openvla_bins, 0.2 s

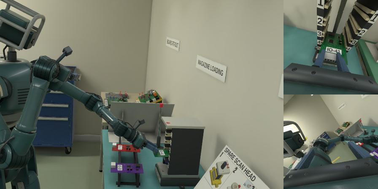R -309 -102 1229, 0 -11 99, 87 49 5, 110. L 69 275 1627, 83 50 23, 13 23 -96, 35. Base. Camera 798, 8 -97 -23

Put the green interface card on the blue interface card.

128 128 128 128 128 128 255 153 129 132 128 128 128 51 128 128 128
